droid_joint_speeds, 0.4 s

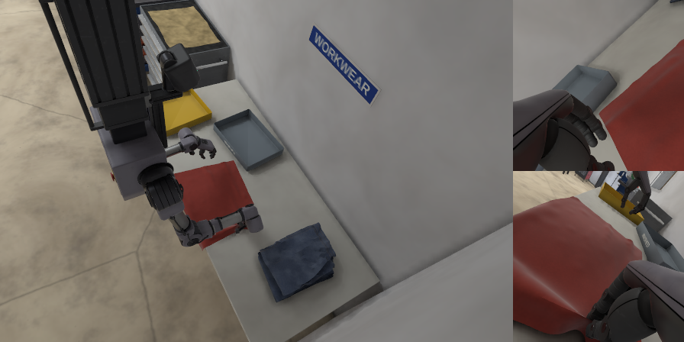R joints 7 6 82 42 -85 -86, 414 -208 842, 0 0 -100, 12 99 0, 0, tips 14 37 125, 21 50 125, 5 51 126, -11 47 122, -28 48 109. L joints -12 -4 107 6 -56 -16, 419 225 904, 5 -1 -100, -98 21 -6, 27, tips 15 -26 124, 22 -68 125, 5 -68 125, -13 -68 122, -33 -69 109. Torso joints 626. Base. Camera -86 -785 2415, 39 43 -81, 86 -48 16

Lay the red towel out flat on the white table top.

[-0.03, 0.04, 0.20, 0.03, -0.12, 0.11, 1.00, 0.000, 0.000, 0.000, 0.000, 0.000, 0.000, 0.000, 0.000, 0.000, 0.000, 0.000, 0.000, 0.000, 0.000, 0.000, 0.00, 0.00, 0.00, 0.00, 0.00, 0.00, 0.72, 0.000, 0.000, 0.000, 0.000, 0.000, 0.000, 0.000, 0.000, 0.000, 0.000, 0.000, 0.000, 0.000, 0.000, 0.000, 0.000, 0.000, 0.000, 0.000]
